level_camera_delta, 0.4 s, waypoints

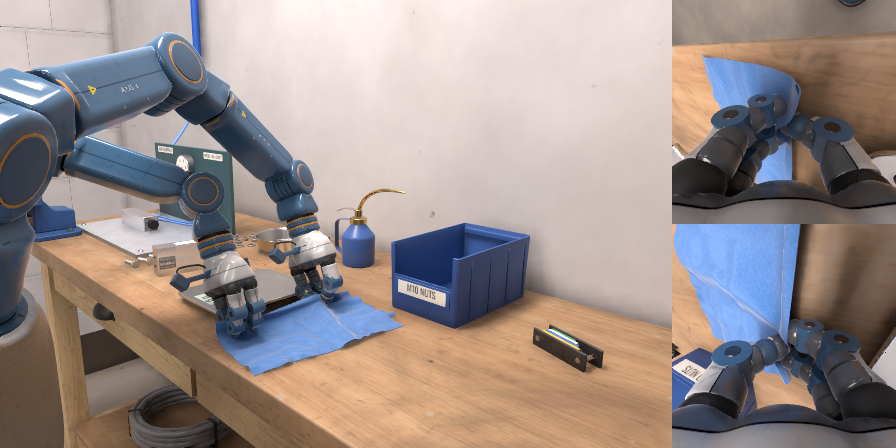R -23 355 957, 29 91 -30, -61 42 67, 0, tips 0 -8 110, 16 8 113, -16 8 113. L -155 358 832, 30 90 -30, -61 43 67, 0, tips 0 7 111, 17 -6 114, -18 -7 114. Camera 385, 0 23 97, 100 0 0

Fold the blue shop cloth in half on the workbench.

R499501501500500500501t500501500i499499499m501499499 L499501500t500497498i498502499m502503498
